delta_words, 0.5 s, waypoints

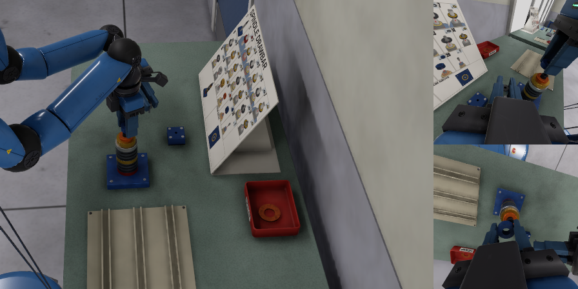R -149 1131 1154, 0 100 -1, -52 0 85, 35. L -101 1156 1270, 54 34 -77, -82 0 -57, 14. Base. Camera 2175, 5 71 70, 100 -6 0

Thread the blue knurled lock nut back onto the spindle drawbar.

R left 8 down 8 away 8 ccw 8 close 10 L right 0 close 14 B500500500
